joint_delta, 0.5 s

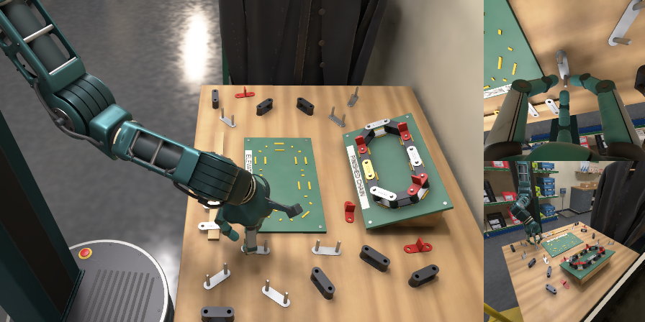R joints 25 26 64 39 -79 103, 528 -132 38, 0 0 -100, -67 -74 0, 23, tips 0 -20 153, 17 10 152, -17 10 152. Torso joints 811. Base. Camera 561 -631 752, -6 71 -70, 100 8 1

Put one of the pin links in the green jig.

R500502480502515488501i500500500m500500500
